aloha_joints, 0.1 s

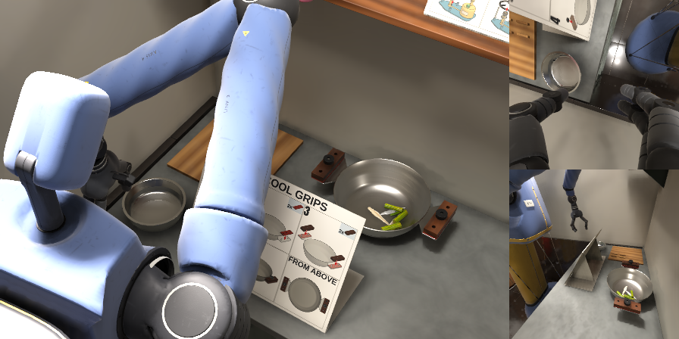R joints 114 -9 -104 127 -69 0 43, 426 212 214, 19 2 -98, -98 -4 -19, 89, tips 0 -57 177, 15 55 178, -15 55 178. Torso joints 715. Base. Camera -450 -597 1549, 61 31 -73, 44 -90 -1
[1.997, -0.164, -1.807, 2.218, -1.201, 0.004, 0.748, 0.58, 0.000, -0.057, 0.177, 0.015, 0.055, 0.178, -0.015, 0.055, 0.178, 0.715, 0.000, 0.000, 0.000]

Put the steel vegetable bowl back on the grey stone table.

[2.009, -0.165, -1.788, 2.228, -1.208, 0.023, 0.763, 0.59, 0.000, -0.057, 0.177, 0.015, 0.056, 0.178, -0.015, 0.055, 0.178, 0.715, 0.000, 0.000, 0.000]
